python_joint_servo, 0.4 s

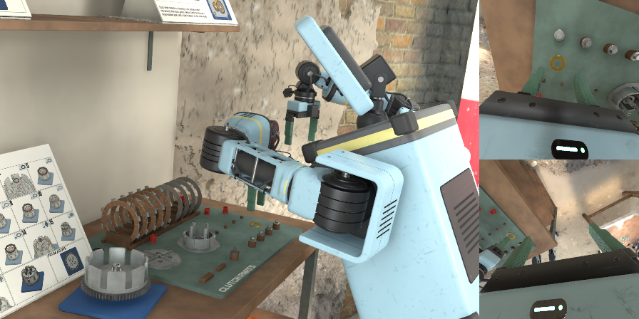R joints 142 63 -93 97 -76 107 -135, 480 -387 223, 0 0 -100, -16 -99 0, 110. L joints 122 -7 -92 75 -84 88 -90, 462 -120 74, 0 0 -100, -14 99 0, 57. Torso joints 406. Base. Camera -372 1327 602, 51 -83 -24, -83 -54 9
right.servo_j([2.474, 1.092, -1.628, 1.687, -1.326, 1.873, -2.355])
right.gripper.move(0.110)
left.servo_j([2.133, -0.127, -1.614, 1.304, -1.462, 1.544, -1.576])
left.gripper.move(0.057)
torso.move(0.406)
base.move(0.000, 0.000, 0.000)

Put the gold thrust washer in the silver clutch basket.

left.servo_j([2.121, -0.149, -1.622, 1.279, -1.473, 1.531, -1.578])
